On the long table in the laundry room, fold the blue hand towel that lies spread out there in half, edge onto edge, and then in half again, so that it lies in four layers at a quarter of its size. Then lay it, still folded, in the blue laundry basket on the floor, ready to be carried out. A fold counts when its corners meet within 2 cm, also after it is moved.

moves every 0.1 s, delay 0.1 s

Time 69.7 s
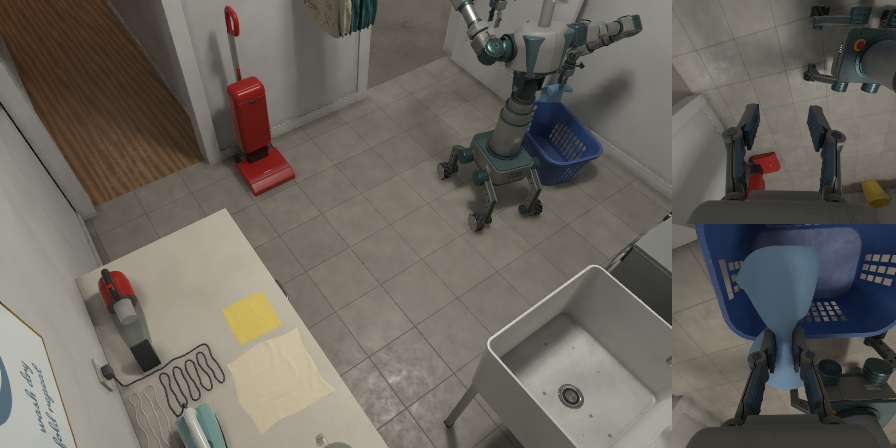C552 R832943851500600500531500405015e865825815 L706844855500600500531500405054e638779814

R502505498
hold
hold
hold
R500500499 L500502499e499511505
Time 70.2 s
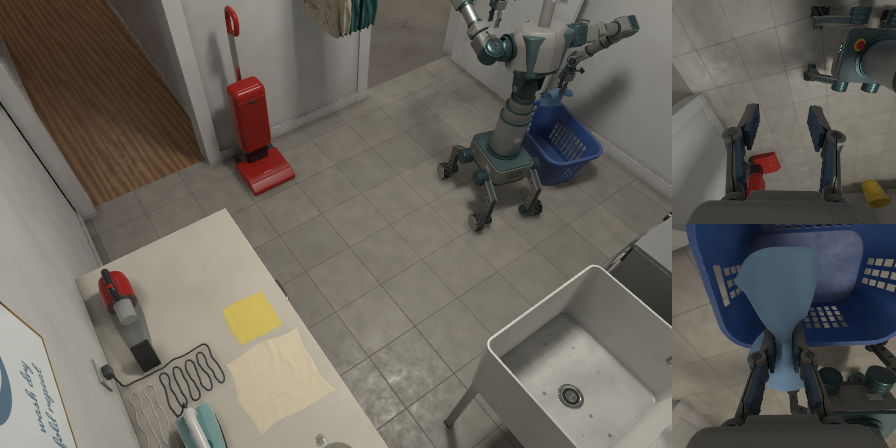C552 R834949851500600500531500405015e864827817 L706844855500600500531500405054e638779814

R500506499e499509502 L499508499e496528511
R500513498e499516502 L499515499499500500500e494540515
R499518498499501500500e499520503 L499520500e494545515
R500522498e499523504 L499523499e495547515
R500525498e498526506 L499527499500500500500e495550516
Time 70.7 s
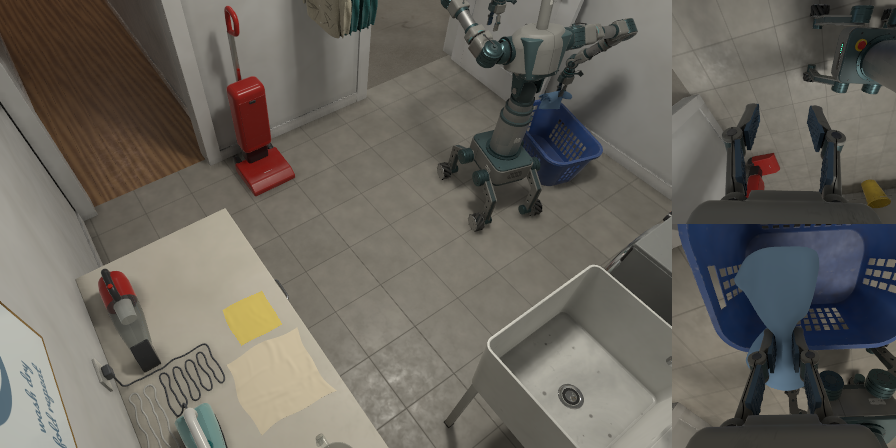C552 R834955850500600499531499405015e864833818 L706851855500600499531499405054e635794819

R500524498e498525505 L500526499e497546515
R500522499e498524505 L500524499499500500500e498541513
R500519499e499521505 L500520498e499535512
R500520499e498522506 L500521498e499536512
R499521499500502499500e498523506 L499521499e499537512
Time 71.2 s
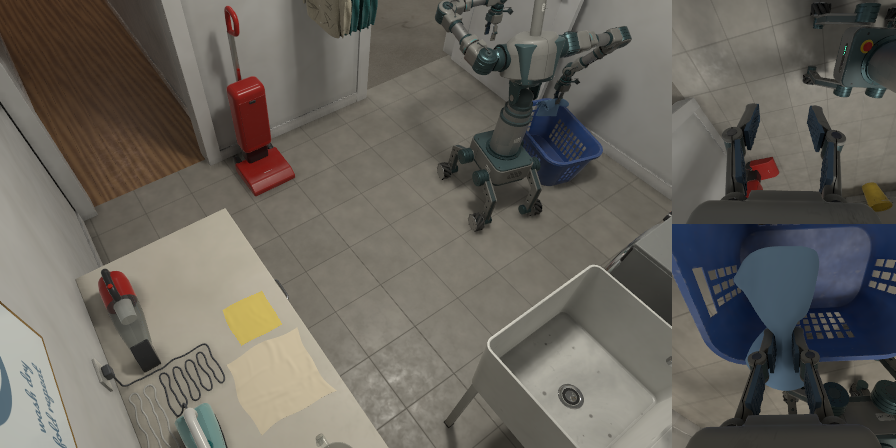C552 R835968849500600499531499405015e863845820 L706865855500600498531498405054e632817826

R500520499e498523506 L499521499e499537512
R500519499e499521505 L500520499e499535512
R500520499e498521506 L500521498e500536512
R500520499e498521507 L500520498e500535511
R499516500e498518506 L500517499e500530510
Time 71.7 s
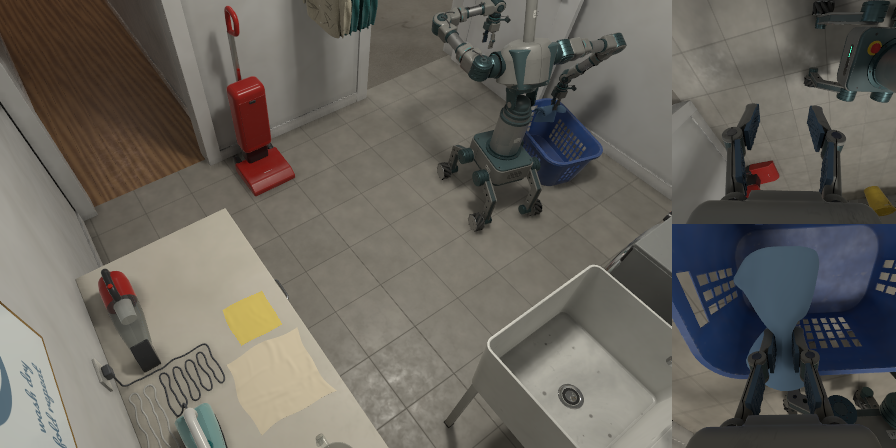C552 R835981849501600498531498405015e863856823 L706877855500600498531498405054e631836832

R499514500500501500500e498517506 L500515499e501528510
R499516500e498518507 L499516498e501530510
R500516500e498517507 L500516498e501530510
R500515500e498517507 L500515498e502530510
R499514501501501501500e498515507 L500513498501500500500e502529510
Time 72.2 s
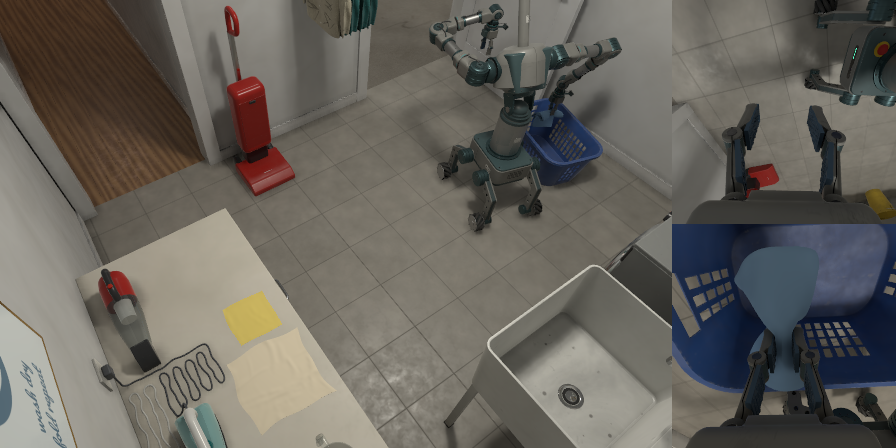C552 R835990850501600498531498405015e862864826 L706887855500600498531498405054e631851837

R499511502e498513507 L499510499e503527511
R499505501501502500500e498508506 L499504499501500500500e504521509
R498499502 Le504511505
R500497500501501500500
hold
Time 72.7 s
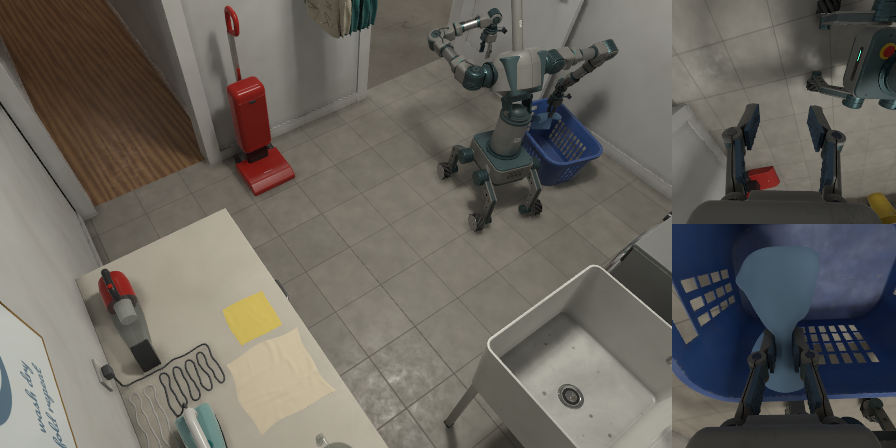C552 R834995851500600499531499405015e861868829 L706891855500600500531500405054e632862841

L500501499
hold
hold
hold
hold
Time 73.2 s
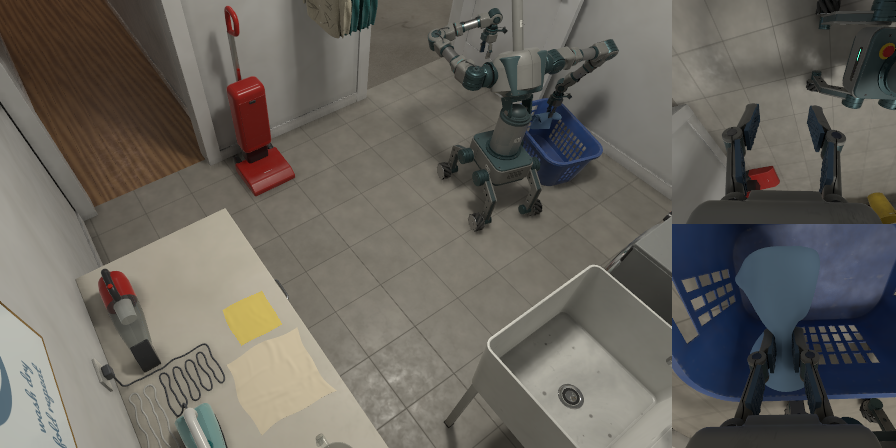C552 R834995851500600500531500405015e861868829 L706891855500600499531499405054e632862841

hold
hold
hold
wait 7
R499515499
R499532498
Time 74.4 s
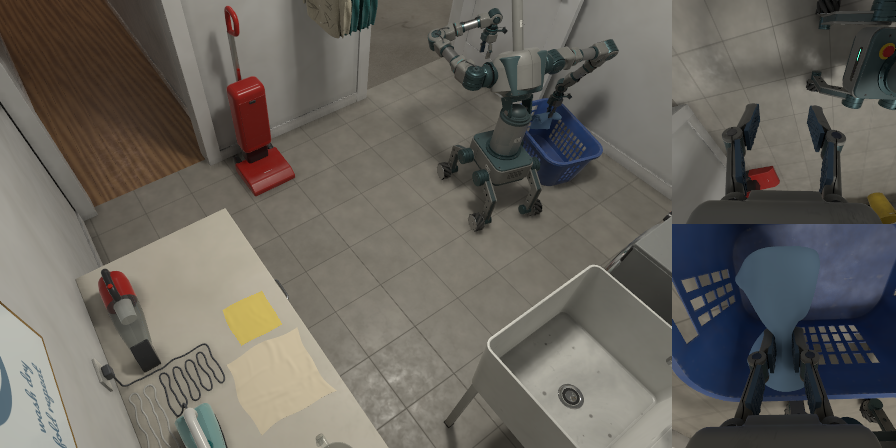C552 R834995851500600500531500405015e861868829 L706891855500600499531499405054e632862841

R500540498
R500540499
R500540499 L499498499
R500540499
R500539499
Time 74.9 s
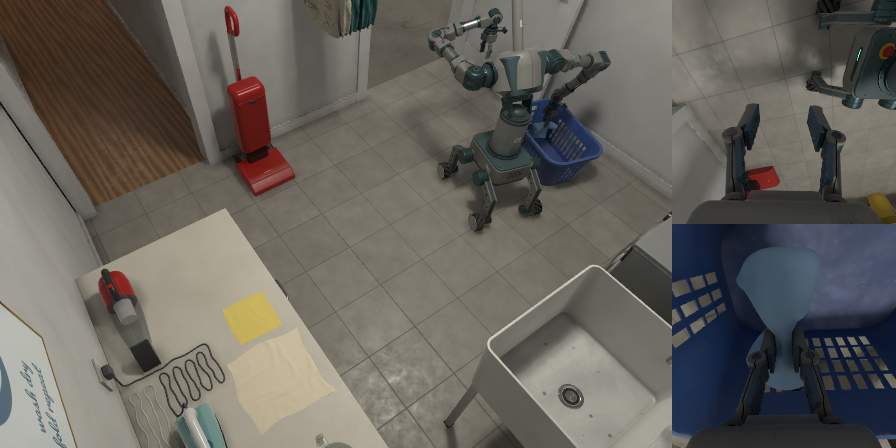C552 R834999851500600500531500405015e858888829 L706891855500600499531499405054e632862841

R500539499
R500539499
R500539498
R502538493
R504537487
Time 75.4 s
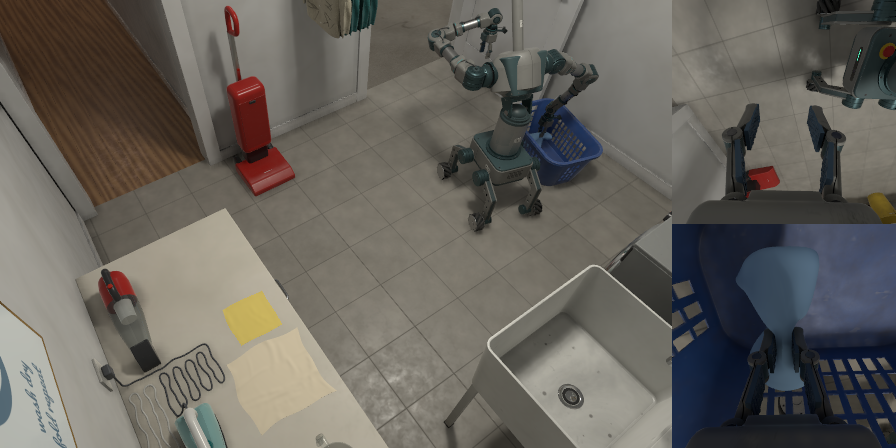C552 R834999850500600499531500405015e850908828 L706891855500600499531499405054e632862841

R507533480e479530496
R508529475e480527495
R509527472
R509526470500500499500
R507520476
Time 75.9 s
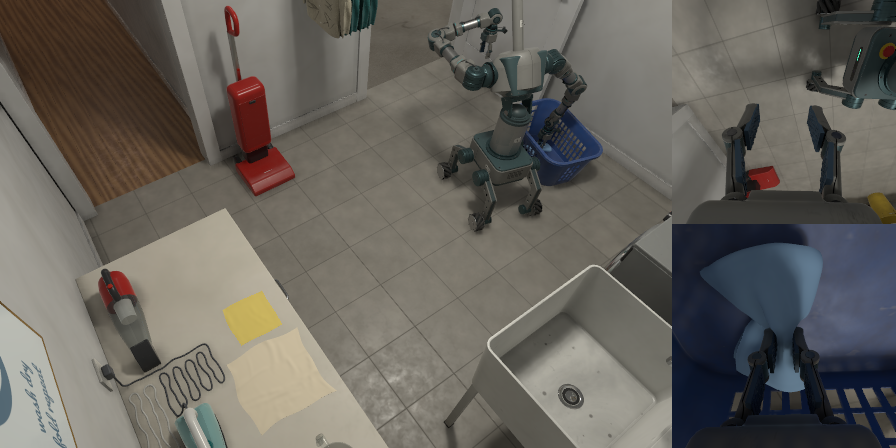C552 R838999839499600500531500405015e840924825 L706891855500600499531499405054e632862841

R505514483
R503507490
R501501495
hold
hold
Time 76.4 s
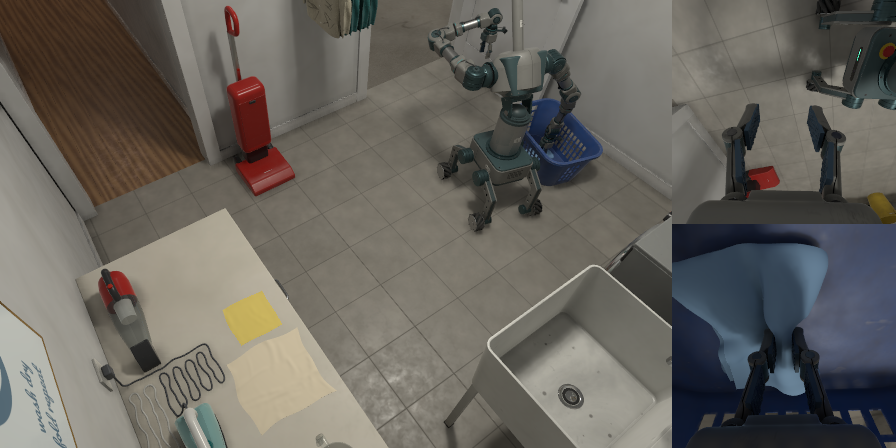C552 R841999832500600500532500405015e834931819 L706891855500600499531499405054e632862841

R501498496500501500516
R502498492500501500535
R502499489
R502499490500501500532
R502501489
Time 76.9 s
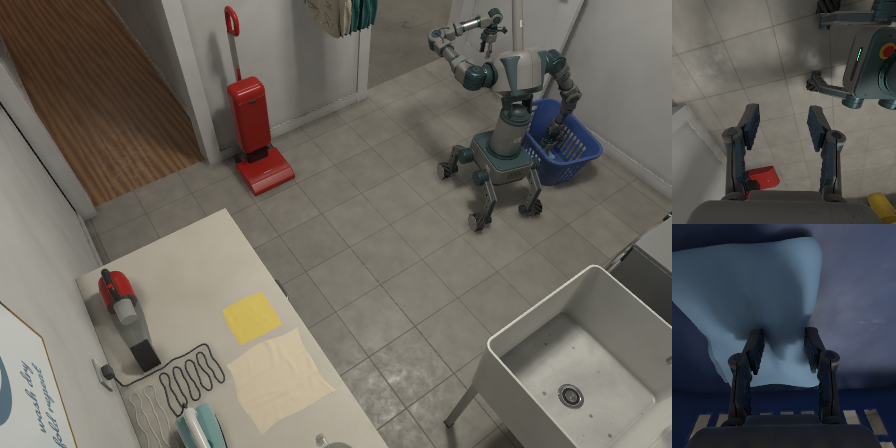C552 R842999829500600500532500405051e834932817 L706891855500600499531499405054e632862841

R503500490
R501495494
R500489498
R500486499e511487511
R499485498
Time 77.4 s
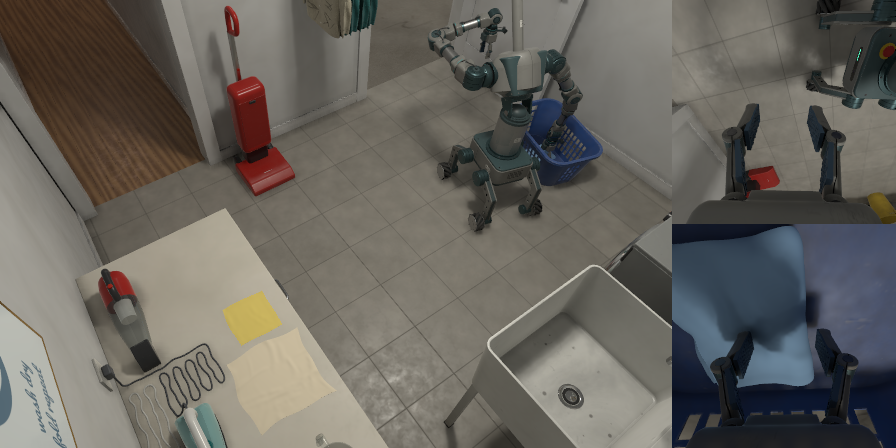C552 R843999825500600500531500405069e836931816 L706891855500600499531499405054e632862841

R498484499
R498473499
R498459503
R498450508
R496448510
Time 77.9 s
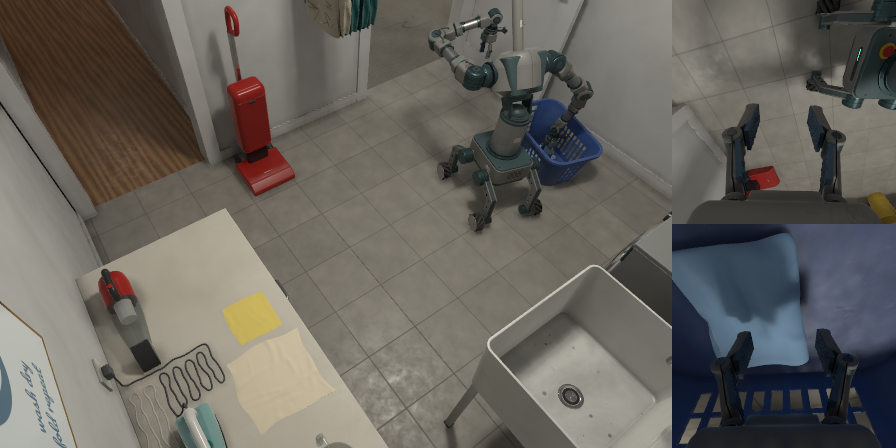C552 R843999825501600500531499405069e847920811 L706891855500600499531499405054e632862841

R495448510
R495448511
R495449511
R496449511
R496449511
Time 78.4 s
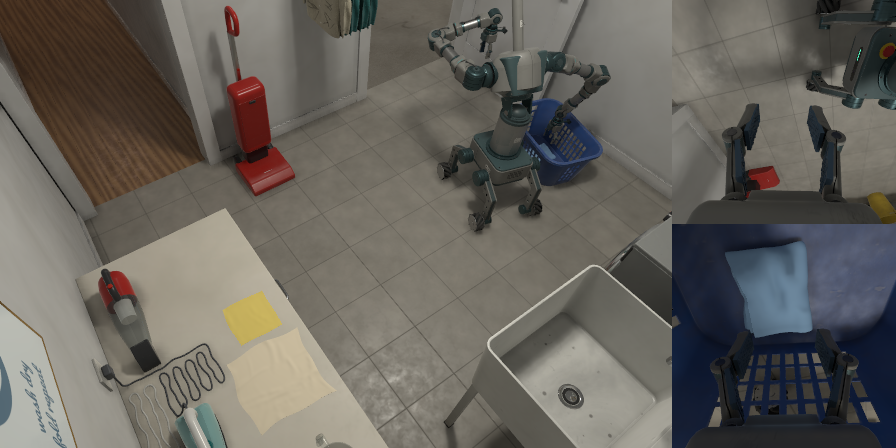C552 R841999832501600500531500405069e860895815 L706891855500600499531499405054e632862841

R496449511
R496449511
R496449510
R496451509
R497456508e489456519
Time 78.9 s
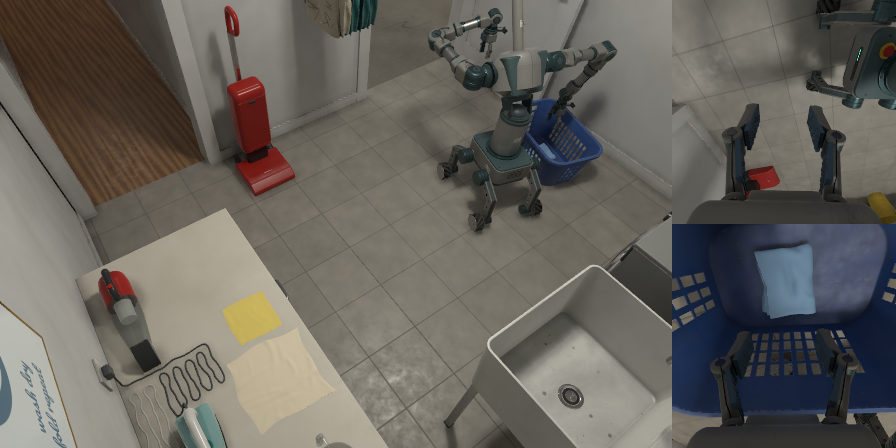C552 R838999839500600500531500405069e860868832 L706891855500600499531499405054e632862841

R499470505
R501486501
hold
hold
hold
